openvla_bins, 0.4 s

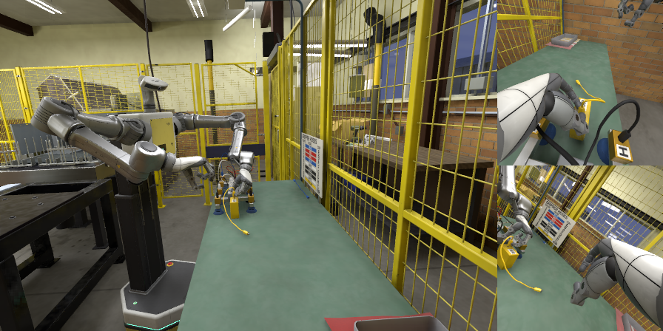R -147 66 896, 47 79 40, 77 -59 26, 12, tips 16 30 123, 18 71 124, 7 47 81, -11 43 72. L -71 148 1249, -52 84 -12, -51 -19 84, 1, tips 18 -38 122, 19 -62 123, 7 -48 68, -11 -46 60. Base. Camera 1369, -4 -97 -22

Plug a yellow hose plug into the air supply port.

128 128 128 128 128 128 31 128 128 128 128 128 128 128 128 128 128 128 128 128 134 129 128 128 128 0 128 127 128 128 128 128 128 128 128 128 128 128 128 128 128
